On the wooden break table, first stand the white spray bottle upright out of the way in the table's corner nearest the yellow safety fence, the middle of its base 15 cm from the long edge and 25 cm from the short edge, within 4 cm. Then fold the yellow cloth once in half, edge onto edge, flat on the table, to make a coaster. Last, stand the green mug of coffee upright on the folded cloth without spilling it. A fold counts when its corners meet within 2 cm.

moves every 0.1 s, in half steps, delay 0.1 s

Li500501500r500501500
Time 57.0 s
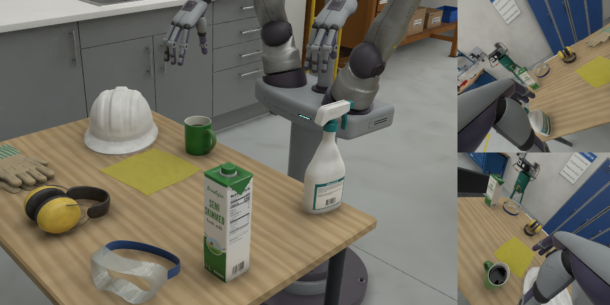C526 R473609619500600499444499417106t516488636i528615637m505616638r482616634 L558596567499600500556501583106t517512636i528385637m506384638r482384634

L500502494500494500500t500494501i499506501m500506500r501506500
L499502484500486500500t500489501i499511501m500512500r501512500
L501506470500474500500t500488501i499513500m500512500r501512500
L501508458500462500500t500488500i499511500m500512500r501512500
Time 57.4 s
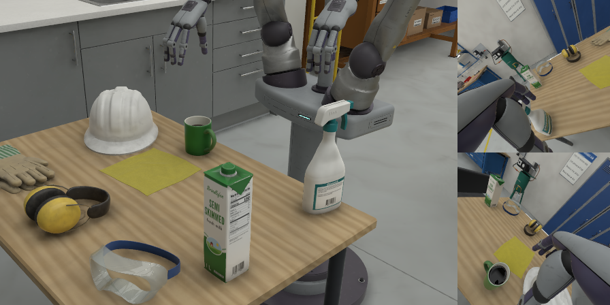C526 R473609619500600499444499417106t516488636i528615637m506616638r482616634 L558596563499600500546500589090t517502637i527396638m506395638r483395634

L500510448500454500500t500489500i499510500m500512500r501512500
L500510440500448500500t500489500i499512500m500512500r501512500
L500512436498444498500t500489500i499511500m500511500r501511500
L502512436498442498500t500495500i500502500m500501500r500504500
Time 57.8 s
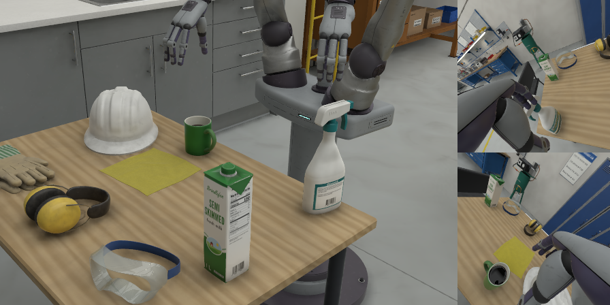C526 R473609619499600499444499417106t516488636i528615637m506616638r482616634 L558599551499600500510500600063t517489637i526410638m505409638r485409634

L502512436498442498500t501482498i499508499m500505499r500503500
L502512436498444500500t500499500i500502500m500502500
L500510442498448500500t500493499i499507499m500505499
L500510446500452498500t499506500i500498500m500501500
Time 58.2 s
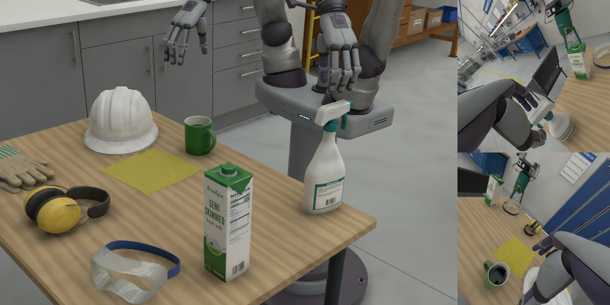C526 R473609619499600499444499417106t516488636i528615637m505616638r482616634 L558601539499600500473500596050t517480637i526414638m506412638r485412634

L499508458500462498500
L499506472498476498500
L502502486498486500500
L500502494
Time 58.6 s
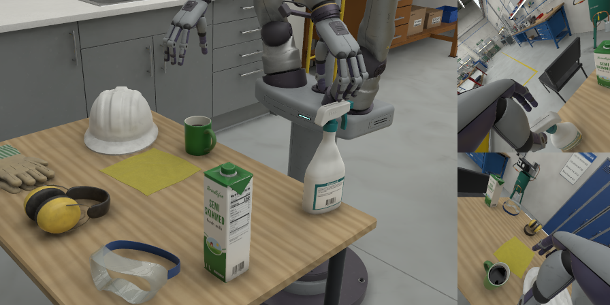C526 R473609619500600499444499417106t516488636i528615637m506616638r482616634 L558602531500600500449500586054t516484636i526413638m506413637r485412634

hold
hold
L500502500t500499500r500501500
L504514500500498500500i500501500m500501500r500505500
L506530498t501492500i500504500m500502500r501506500
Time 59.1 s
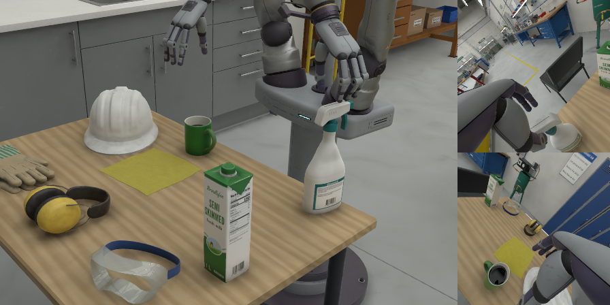C526 R473609619500600499444499417106t516488636i528615637m506616638r482616634 L558603531499600500449500586054t516484636i526413638m506413637r485412634

L504540498t500498500i500502500r500502500
L502544500t500496500i500505500m500504500r500503500
L502538500500498500500m500504500
L500530500t500491499i500505500m500502500
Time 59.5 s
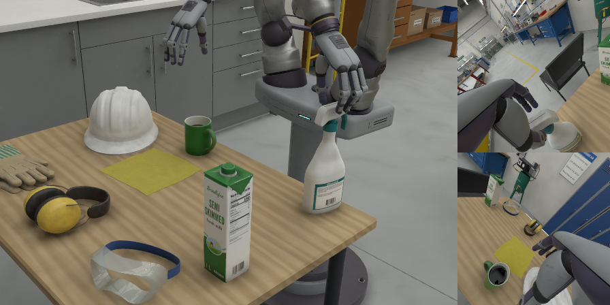C526 R473609619500600499444499417106t516488636i528615637m506616638r482616634 L559612530500600500448500585046t517479636i525417638m506416637r485417634

L500518500t502477495i499512498m500505499
Lt500499500i500502500m500501500
Lt499508502i500497501
Lt499510503i500497501m500501501r500503500
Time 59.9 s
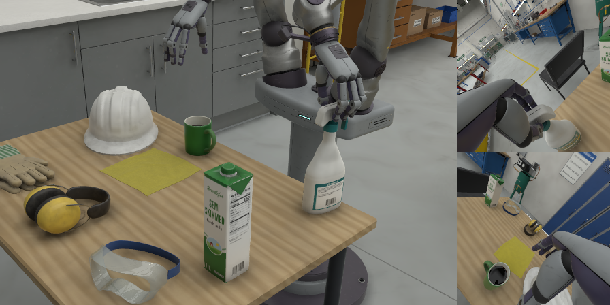C526 R473609619500600499444499417106t516488636i528615637m506616638r482616634 L559615530500600500447500585030t517468635i525424637m505420637r485419634

Lt500504501i500499500m500504501r500505500
Lr500505500
Lm500505500r500506500
Lm500506500r500505500
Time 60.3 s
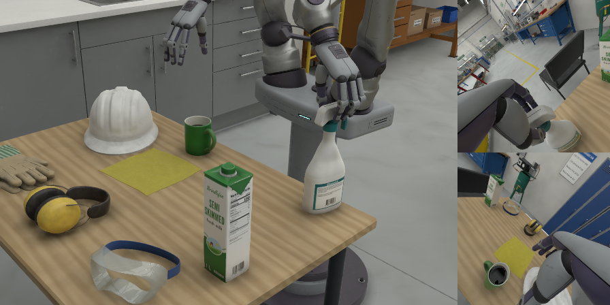C526 R473609619500600499444499417106t516488636i528615637m505616638r482616634 L559615530500600500447500585037t517476637i525422638m505423638r486423634

Li500499500m500506500r500506500
Lm500505500r500506500
Lm500506500r500506500
Lt500493499i500503500m500502499r500501500
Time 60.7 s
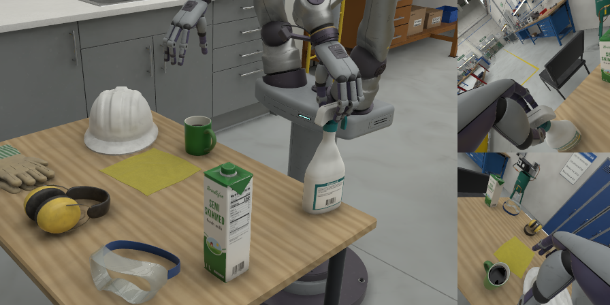C526 R473609619500600499444499417106t516488636i528615637m505616638r482616634 L559615530500600500447500585034t517476637i525421638m506430638r487430634

Lt501479495i499511498m500505497
Lt503468490i499518496m500508496
Lt503470489i499518495m500510496r500502499
Lt502472489i499515495m500515494r501508497
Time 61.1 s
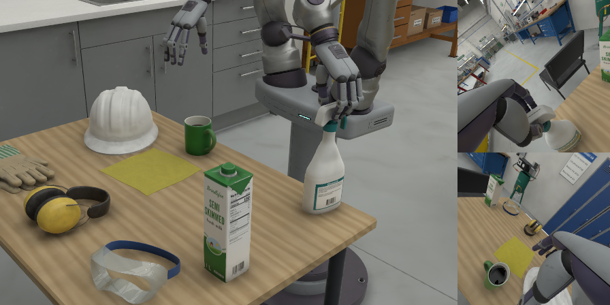C526 R473609619500600499444499417106t516488636i528615637m506616638r482616634 L559615530500600500447500585019t518465635i524429637m505431638r487430634

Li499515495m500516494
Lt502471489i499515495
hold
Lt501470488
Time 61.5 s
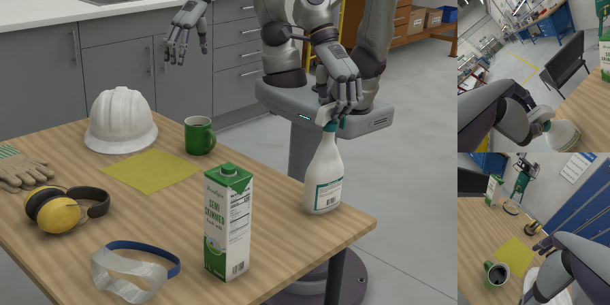C526 R473609619500600499444499417106t516488636i528615637m505616638r482616634 L559615530500600500447500585018t518466636i524430636m506432638r487433633

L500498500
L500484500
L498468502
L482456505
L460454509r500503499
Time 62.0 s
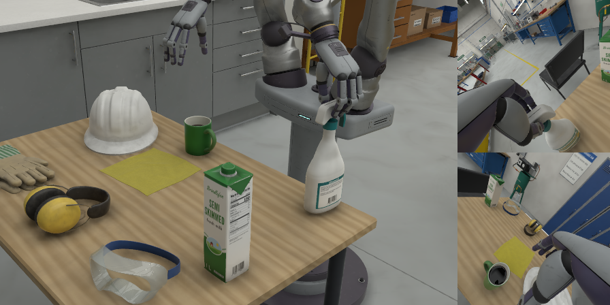C526 R473609619500600499444499417106t516488636i528615637m506616638r482616634 L558611531500600500447500585018t519466636i524430637m506433638r487435633

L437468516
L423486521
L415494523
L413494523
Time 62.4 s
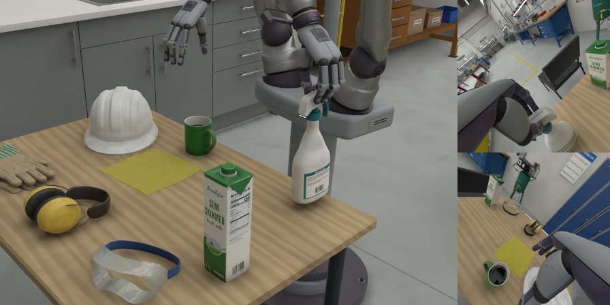C526 R473609619500600500444499417106t516488636i528615637m505616638r482616634 L544607535500600500447500585018t518466636i524430637m505433638r487435633

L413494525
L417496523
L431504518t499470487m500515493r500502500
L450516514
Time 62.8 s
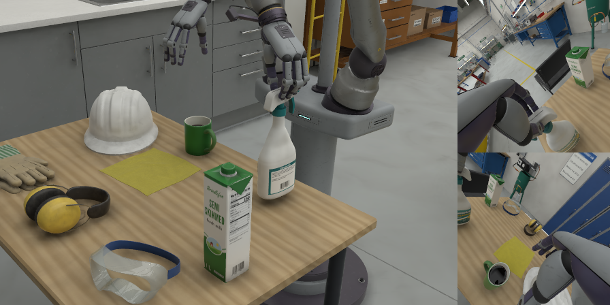C526 R473609619500600500444499417106t516488636i528615637m506616638r482616634 L526607540500600500447500585018t518466636i524430637m505433638r487434633

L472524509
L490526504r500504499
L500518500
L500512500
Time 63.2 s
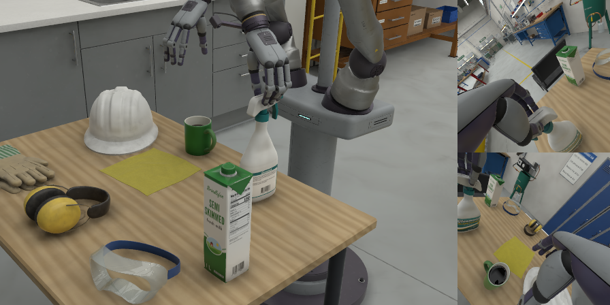C526 R473609619500600499444499417106t516488636i528615637m506616638r482616634 L521612541499600500447500585018t518465636i524430637m505432638r487434634

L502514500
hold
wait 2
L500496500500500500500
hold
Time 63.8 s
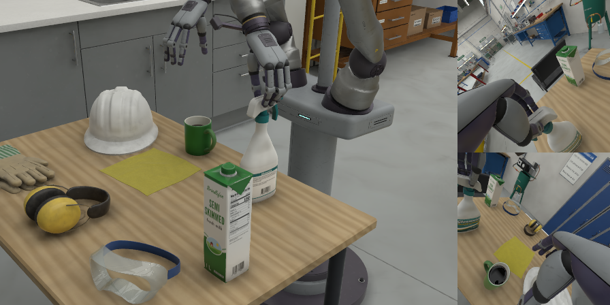C526 R473609619500600499444499417106t516488636i528615637m506616638r482616634 L521612541499600500447500585018t518466636i524430636m505433638r487434634

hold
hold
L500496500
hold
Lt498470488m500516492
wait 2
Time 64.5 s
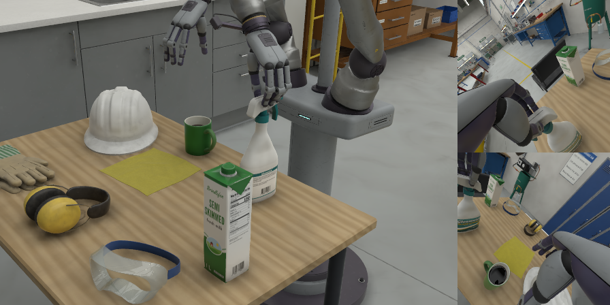C526 R473609619500600499444499417106t516488636i528615637m506616638r482616634 L521612541499600499447500585018t517466636i524430636m506433638r487434634

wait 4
L500500500t499481494i500508498m500510496r500502499
Lt500497499i500501499m500502499r500501500
Lt500501500i500499500m500499500r500499500
Lt500501500i500498500m500498500r500498500
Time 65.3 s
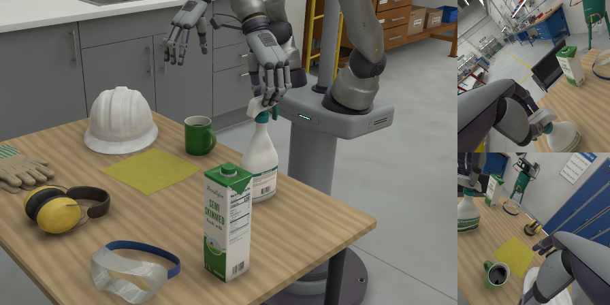C526 R473609619500600499444499417106t516488636i528615637m505616638r482616634 L521612541499600499447500585020t517468636i524430636m506432638r487434634

Lt500501500i500498500m500498500r500497500
Lt500501500i500497500m500497500r500497500
Lt499507500i501492501m500490500r499490500
Lt499511500i501490501m500489499r499489500
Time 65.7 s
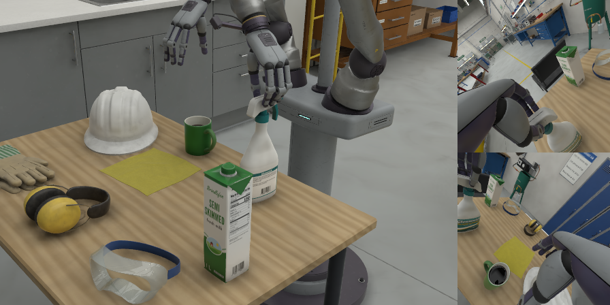C526 R473609619500600499444499417106t516488636i528615637m505616638r482616634 L521612541499600499447500585026t517470636i524427637m506429639r487431634

Lt499511500i501493501r499490500
Lt500505500
Lt500500501i500501500
Lt500498500i500501500
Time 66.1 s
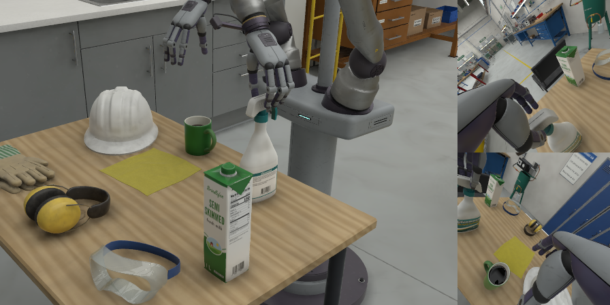C526 R473609619500600499444499417106t516488636i528615637m505616638r482616634 L521612541499600499447500585044t516480637i525419638m506419638r486419634

Lt500498500
hold
Lt500499500
Rt500504501i500496501m500496500r500496500 L500496500
Rt500510501i499490501m500490500r501490500 L500486502502500498500
Rt500511501i499487501m500488500r501488500 L496470502502504498500
Rt500512500i499489500m500488500r501489500 L484448507500510500500
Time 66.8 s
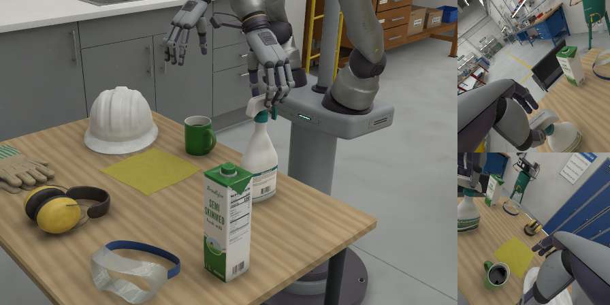C526 R473609619500600499444499417097t517495637i528608639m505609638r483609634 L521610541500600500448500585042t517478637i525419638m505419638r486419634

Rt500511500i499491499m500488500r501489500 L464444511500520500500
Rt500511500i499491500m500488500r501488500 L439466522500540500500
R496504496t500512500i499490500m500488500r501489500 L419494527500554500500
R486516488t500511500i499488500m500488500r501488500 L415508529500558502500
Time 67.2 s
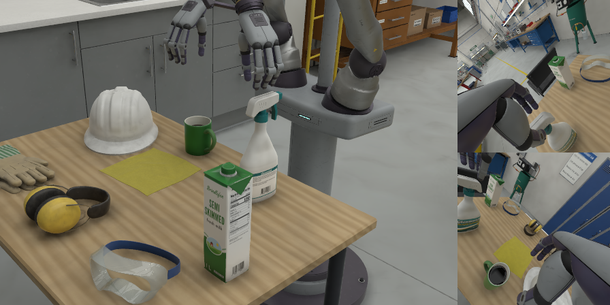C526 R473609619500600499444499417073t517507637i527596638m506596638r484597634 L513601544500600500463500593042t517478637i525419638m505419638r486419634

R471532477500502500500t500510500i499490500m500489500r501489500 L413520529500560502500
R457546465t500508500i500495500m500495500r500495500 L421532529500554502500
R445560458500504498500t500502500i500495500m500496500r500496500 L425548527502550502500
R440566452t500502500 L429568524502546502500
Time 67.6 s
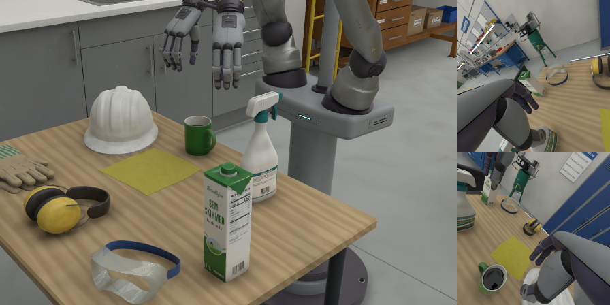C526 R466617613500600500443500418047t517520637i525584638m506583638r485584634 L493606551500600500510500600042t517478637i525419638m505419638r486419634

R440566450498504500500t500504499i500495499m500497499 L437580522500540502500
R436566450498504500500t500501500i500499500m500499500 L441588520500536502500
R436566452498504500500t500501500 L447590520502534502500
R436568450498504500500 L447596520502536502500
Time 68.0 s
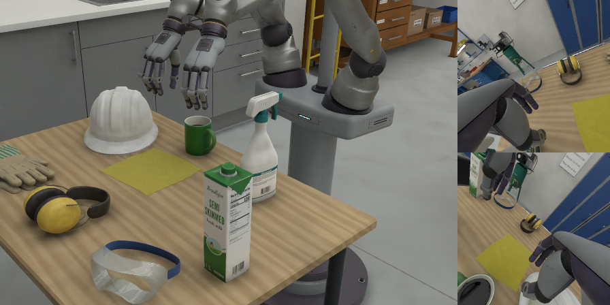C526 R454629604501600500441500419041t517523637i525580638m505580637r485582634 L480620555500600500535500594042t517478637i525419638m506419638r486419634

R438566450498504500500 L449594518500536504500
R438568450500504502500 L451596518502536504500
R442570454500504502500 L455596516502534502500
R453574462498504500500 L466594511500524502500
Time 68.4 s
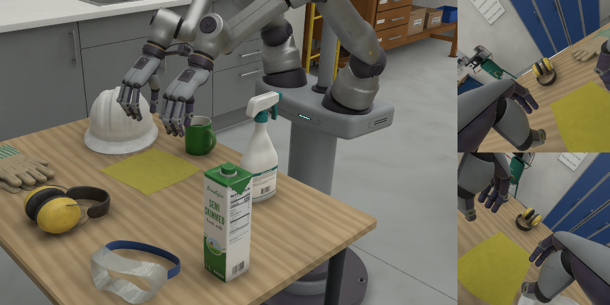C526 R439646592502600500438501421042t517522637i525581638m505580638r485582634 L468643560499600501562500579042t517478637i525419638m506419638r486419634

R465578471 L476592509500512502500
R481580485 L488588504502504502500
R492572492 L496580502
R498558498 L500564500
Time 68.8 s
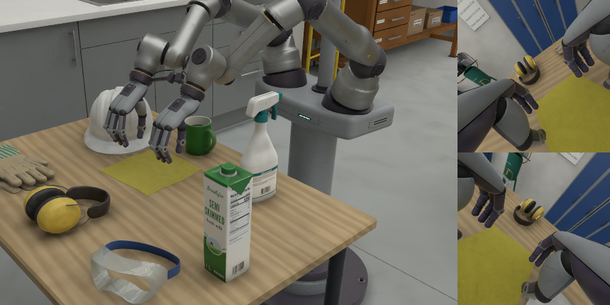C526 R433663587502600499437501422042t517522637i525581638m506580638r485582634 L463662561499600501568500573042t517478637i525419638m506419638r486419634

R498536500 L502540500
R500516498 L502518500
R500506500
hold
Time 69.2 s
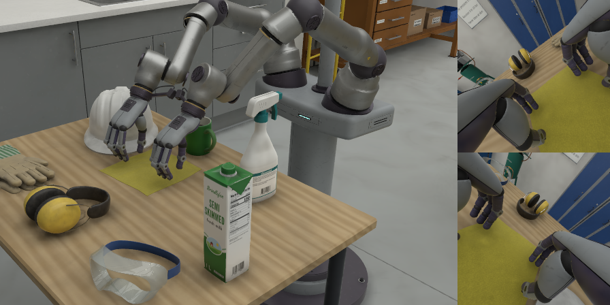C526 R433670587502600499437500422042t517522637i525581638m505580638r485582634 L463670562499600501568500573042t517478637i525419638m506419638r486419634

hold
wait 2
R500504498 L500504500
R500510498 L500510498
R500518498 L500518498
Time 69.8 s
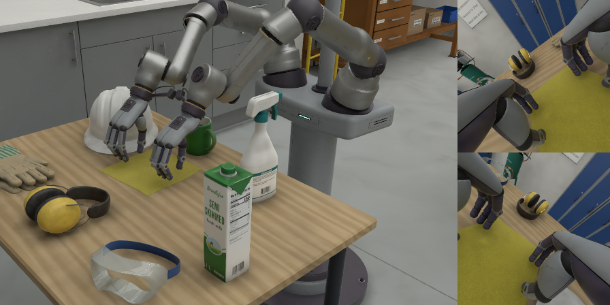C526 R433670587502600499437500422042t517522637i525581638m506580638r485582634 L463670562498600501568500573042t517478637i525419638m506419638r486419634

R500522500 L500524500
R500520500 L500522500
R502514500 L500512500
R502512502m500501500 L500510500
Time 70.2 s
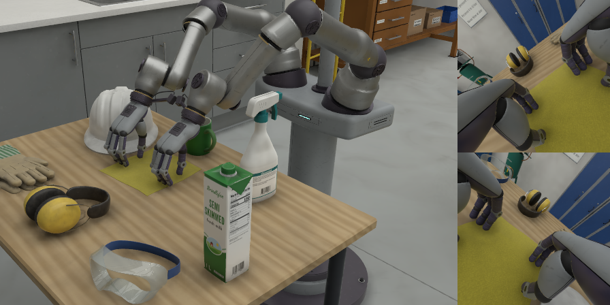C526 R433673587501600498437499422042t517522637i525581638m505580637r485582634 L463674561498600501568500573042t517478637i525419638m505419637r486419634

R502512502 Lm500500501
L502512502
Rm500502501 Lm500499501
Ri500500499 L502510502
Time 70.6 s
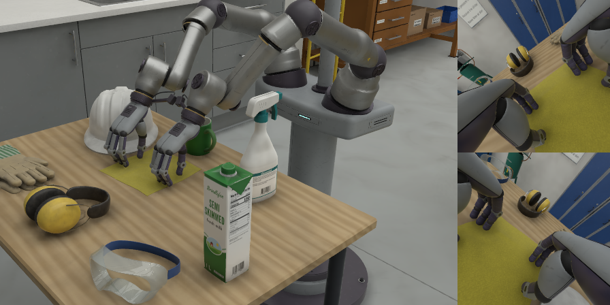C526 R433673587501600498437499422042t516522637i525581638m505580637r485582634 L463674561498600501568501573042t516478637i525419638m506420637r486419634

Lm500499501
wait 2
Ri500500501
Rm500502502 L502510502500500500500
Rt500503500i500497500m500498501r500497500 Lt500497500i500503500m500502500r500503500
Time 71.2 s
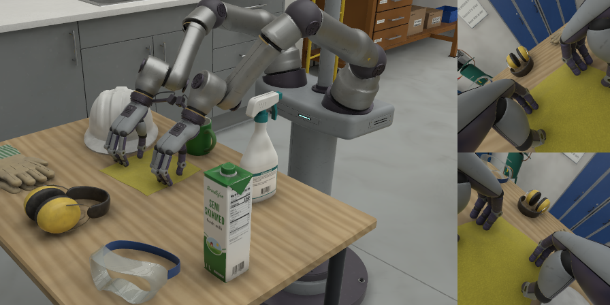C526 R433673587501600498437499422042t517522637i525581638m506580637r485582634 L463674561498600500568501573042t516478637i525419638m506420637r486419634

Rt501511498i500494499m500498500r501494500 Lt501488498i500506499m500503499r500505500
Rt502526494i499486497m500493498 Lt502474494i499513497m500508498
Rt503532490i499483496m500490497r500495500 L500510500t504464488i498519495m500511497r500504500
Rt503528489i499483495m500489497r500496500 Lt503470488i499517495m500511497r500504500
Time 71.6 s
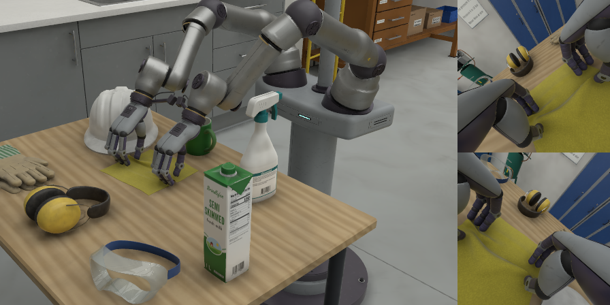C526 R433674586501600498437499422010t518545632i524568636m506573635r486576634 L463674561498600500568501573009t518455631i524432635m506427635r486424634

R502510502t501515494m500492499r500495500 L500508500t501485494i499511497m500509499r501506500
R502510502t500502500i500495499m500497501r500495500 Lt500497500i500506499m500504501r501506500
Rt499495503i500499500m500500502r500495500 L502508500t499504503i500503500m500500502r500505500
Rt499492504i500500501r500496500 Lt499507504i500501501m500499502r500505500
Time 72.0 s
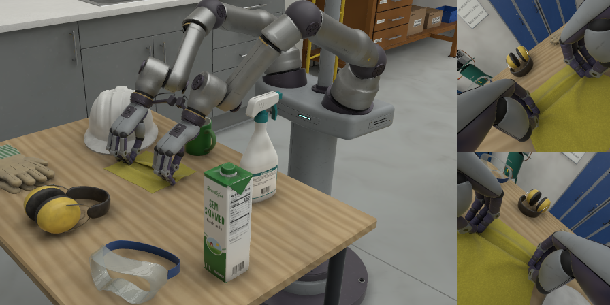C526 R433674586501600498437499422000t518550631i524565635m505567635r487570634 L463675561498600500568501573000t518448630i524436635m506435635r487431634

R502512502t499491504i500502501m500502502r500496500 L502510502t499509504i500499501r500504500
Rr500498500 L502512502t499508503m500498502
Rt499492503i500504502m500503503r500501500 Lt499508503i500496502m500497502r500499500
Rt499489503i501506502m500505502r500505500 Lt499510503i501493502m500494503r500495500
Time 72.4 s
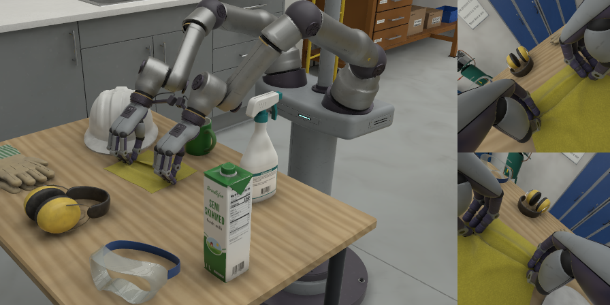C526 R432674586501600498437499422005t518545633i524565636m505566635r487566634 L463675561497600500568502573005t517457634i524436635m506435635r487435634

Rt499487503i501506502m500506502r499506500 L502512502t499512503i501492502m500493503r499493500
Rt499487503i501507502m500506503 L502512502t499512503i501492502m500493503
Rt499488503m500506503 L502512502t500512503i501493502m500493503
R502514504t500495502i500503501m500503502r500497500 Lt500505502i500497501m500497502r500503500
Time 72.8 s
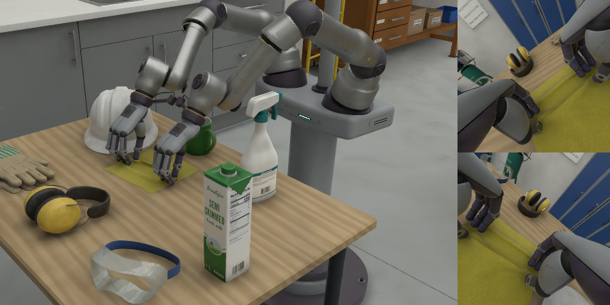C526 R433674586501600498437499422019t517535636i524570638m506570637r486572634 L463674561498600500568502573018t517464636i524429638m505431637r486428634

R502514504t501506499i500497499m500501500r501494500 L502512502t500496499i500502499m500500501r501506500
R502514502t501516496i499491498m500497499 Lt501488497i499507498m500503499
R502512502t502522493i499488496m500495498 L502512500t502484495i499509497m500504498
Rt503524490i499486495m500493498 L502510500t502480493i499511497m500506498
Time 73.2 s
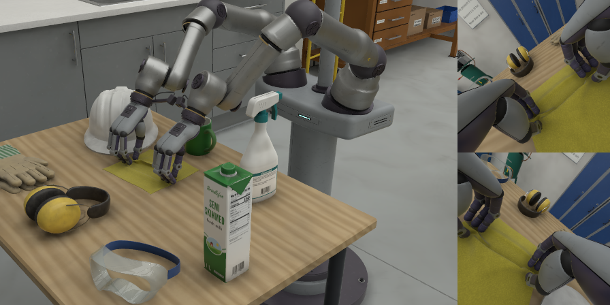C526 R433674587501600498437499422002t517547633i524563636m506567636r487567634 L463674561498600500568501573005t518455634i524435636m506433636r487433634

R502510502t503523488i499485494m500492498r500498500 Lt503475488i499515495m500508498r500501500
Rt503521489i499485494m500493498 L502508502t503478488i499514494m500507498
R502510502i499484494m500494498r500498500 Lt503478488i499516494m500506498r500503500
R502512502t504519490m500494498r500498500 L502510502t503477488m500506498
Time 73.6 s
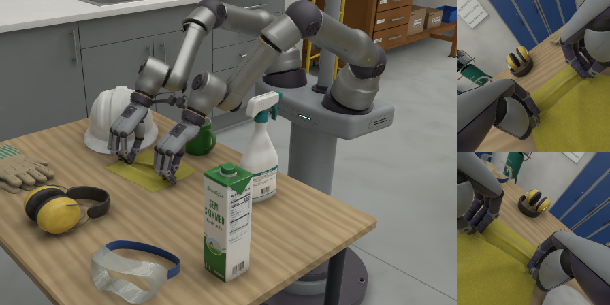C526 R433674586501600498437499422000t517553631i523562636m505563635r487565634 L463674561498600500568501573000t518450632i524436636m505438635r487435634

Rt504520490i499483494m500493498r500497500 Li499517494r500503500
Rt504521489i499483493m500493498 Lt503476488m500506498r500502500
Ri499483493m500492498r500498500 Lt503476487i499518493m500507497r500502500
Rt504522488i499482492m500492497r500498500 Lt503475487r500502500
Rm500492497 Li498519492m500508497
Rt504523488
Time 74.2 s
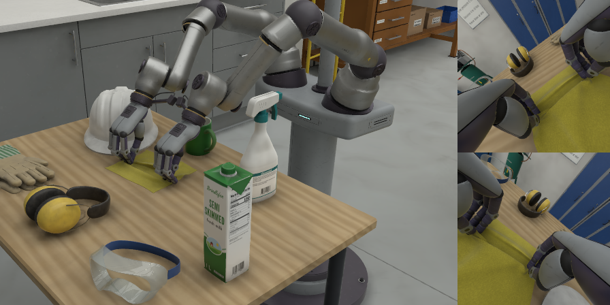C526 R433674586501600498437499422000t517553632i523561636m506562636r487561634 L463674561497600500568502573000t518449633i524437637m505439635r487439634

Rm500492497r500499500 Lr500501500
Ri498481492 Lt504474486
hold
Rt504523487m500491496r500499500
Rt504524487
Li498520492
hold
Ri498480491 Lr500501500
Rm500490496r500499500 Lt504473485m500509496
hold
R502498504502500500500 L502496502500500500500
R504476504500500502500t504525486 L502474502
